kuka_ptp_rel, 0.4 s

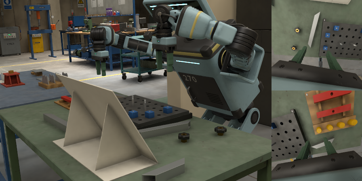R joints 148 57 -98 101 105 -100 44, 505 -326 171, 0 0 -100, 0 -100 0, 46. L joints 148 40 -85 92 110 -110 48, 510 223 258, 0 0 -100, -14 -99 0, 67. Torso joints 305. Base. Camera 1330 1235 465, -54 -81 -22, -82 56 -5

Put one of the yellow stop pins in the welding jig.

R: PTP_REL {A1 -7.11, A2 2.51, A3 -1.44, A4 1.76, A5 -5.50, A6 6.37, A7 -1.52}
L: PTP_REL {A1 -3.51, A2 0.96, A3 -0.93, A4 -4.31, A5 -4.84, A6 1.38, A7 -9.48}
L: GRIP(62.0)
